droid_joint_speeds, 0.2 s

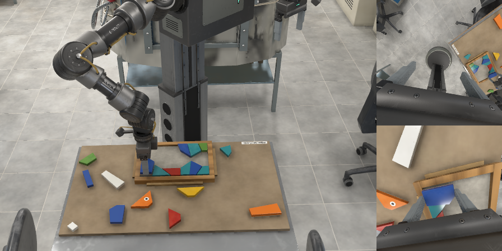R joints 48 82 -100 120 -45 -28 68, 235 -479 59, 0 0 -100, -76 65 0, 72. L joints 135 12 -110 126 -56 30 -154, 379 79 437, 0 0 -100, 0 -100 0, 110. Torso joints 935. Base. Camera 1272 -1156 1172, -60 51 -61, 66 75 -2

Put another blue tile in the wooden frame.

[-0.08, -0.06, -0.03, -0.12, 0.14, 0.00, -0.09, 0.43, 0.00, 0.00, 0.00, 0.00, 0.00, 0.00, 0.00, 0.00, 0.000, 0.000, 0.000, 0.00]
